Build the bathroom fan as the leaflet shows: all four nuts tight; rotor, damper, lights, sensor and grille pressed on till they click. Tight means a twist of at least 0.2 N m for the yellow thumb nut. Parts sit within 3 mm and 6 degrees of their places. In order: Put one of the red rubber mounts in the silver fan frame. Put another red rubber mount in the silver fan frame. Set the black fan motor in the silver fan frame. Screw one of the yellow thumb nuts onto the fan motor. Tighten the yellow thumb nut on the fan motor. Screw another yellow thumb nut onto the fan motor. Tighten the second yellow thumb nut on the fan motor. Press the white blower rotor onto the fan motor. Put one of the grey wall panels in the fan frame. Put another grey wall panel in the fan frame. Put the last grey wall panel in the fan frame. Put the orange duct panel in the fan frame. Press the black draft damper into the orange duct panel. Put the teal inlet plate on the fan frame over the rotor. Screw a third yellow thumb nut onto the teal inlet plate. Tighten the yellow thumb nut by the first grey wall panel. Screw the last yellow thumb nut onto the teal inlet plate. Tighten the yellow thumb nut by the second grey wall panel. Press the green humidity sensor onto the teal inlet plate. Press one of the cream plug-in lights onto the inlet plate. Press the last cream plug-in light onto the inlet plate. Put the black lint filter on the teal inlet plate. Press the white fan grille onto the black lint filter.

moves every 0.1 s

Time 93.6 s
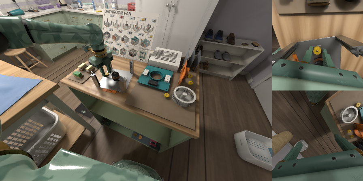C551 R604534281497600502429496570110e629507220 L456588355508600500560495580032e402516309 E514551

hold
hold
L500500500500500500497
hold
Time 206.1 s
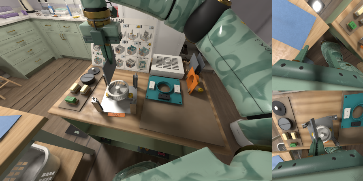C550 R469547328505600500600495492003e538511317 L382545265506600495597495524060e364517203 E483550

R462503485
R467508487500499500500
R478514491
R489518495
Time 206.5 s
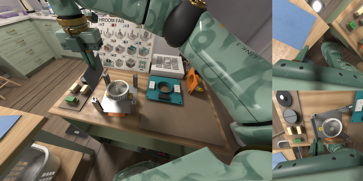C550 R455550322505600500600495493003e525512313 L382545265506600495597495524060e365517203 E483550

R498515498
R501509499
R501504499
hold
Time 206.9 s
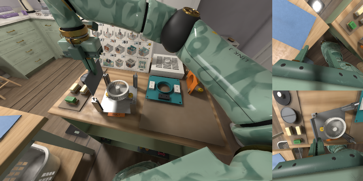C550 R455555322505600500600495493003e525516313 L382545265506600495597495524060e364517203 E483550

hold
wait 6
R501502499
R501504498501499501500
R501506498
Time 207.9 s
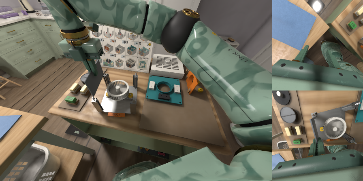C550 R455556322504600501600496494003e526516314 L382545265506600495597495524060e365517203 E483550

R501506498
R501507499
R500508500
R500507500
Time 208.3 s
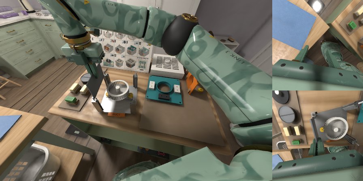C550 R455560321504600501600496494003e526519315 L382545265506600495597495524060e365517203 E483550

R501506499
hold
hold
R500499499
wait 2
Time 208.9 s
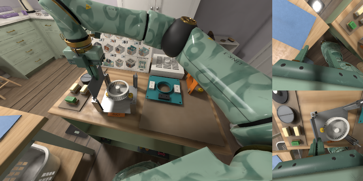C550 R455561321504600501600496494003e526520315 L382545265506600495597495524060e364517203 E483550

R501502499
R501505499
R501508499
R500510499499500500500
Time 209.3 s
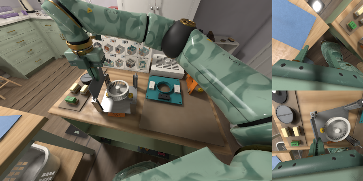C550 R455563321504600501600496494003e527521315 L382545265506600495597495524060e364517203 E483550

R500512499
R500513499
R501512499
R501511499
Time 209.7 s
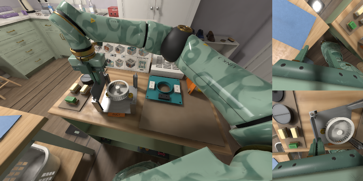C550 R455569321504600501600496494003e527525316 L382545265506600495597495524060e364517203 E483550

R501510499
R501507499
hold
hold
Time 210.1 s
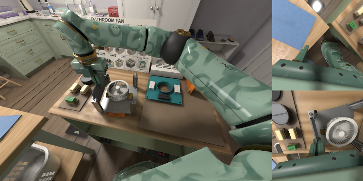C550 R455572321503600501600497494003e527527316 L382545265506600495597495524060e365517203 E483550

hold
R501503499e499506499
R500506499
R500508499
